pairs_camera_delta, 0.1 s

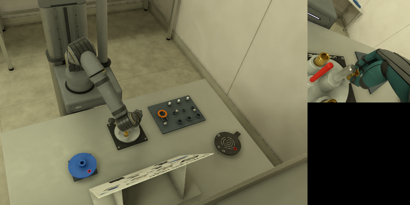R -80 95 1270, -3 56 83, 42 -75 52, 9, tips 11 28 104, 20 52 105, 5 48 105. Base. Camera 1085, 12 -65 -75

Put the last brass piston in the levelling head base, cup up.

position x=-1 y=+4 z=+2 rotation rx=-0.1 ry=+0.0 rz=+0.0 grip=-9 thumb thumb_x=+2 thumb_y=+7 thumb_z=-2 index index_x=-1 index_y=-6 index_z=-2 middle middle_x=+0 middle_y=-1 middle_z=-1 | base forward=+0 left=+0 turn_left=+0.0
